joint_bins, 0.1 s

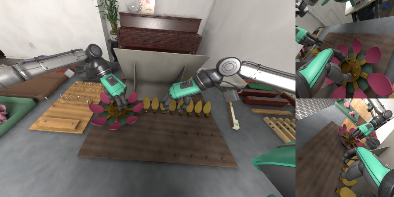R joints 71 93 -57 132 111 -58 -31, 384 -225 116, 0 0 -100, 40 91 0, 33, tips 15 23 125, 24 71 126, 6 71 125, -10 40 66, -21 40 59. L joints 101 17 -93 66 128 -90 -95, 502 1 79, 0 0 -100, 80 60 0, 42, tips 15 -19 124, 24 -75 125, 7 -76 125, -10 -43 56, -22 -42 51. Torso joints 183. Base. Camera 172 -27 430, 67 -25 -70, -29 -95 6

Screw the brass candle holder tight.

128 128 128 128 128 128 128 89 128 128 128 128 128 128 128 128 128 128 128 128 128 128 128 128 128 128 128 128 128 128 133 128 132 128 128 125 128 128 125 128 128 129 129 128 128 128 128 128 128 128
